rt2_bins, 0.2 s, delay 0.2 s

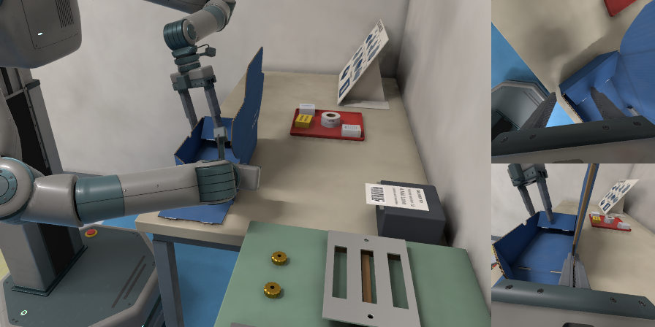R 617 -99 822, -2 91 -42, 100 1 -3, 3. L 474 89 835, 27 -13 -96, 86 -41 30, 86. Base. Camera 806 -909 1313, -19 85 -50, 98 21 -1

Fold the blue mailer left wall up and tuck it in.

0 128 128 128 128 128 128 254 131 131 129 130 129 99 97 128 128 128
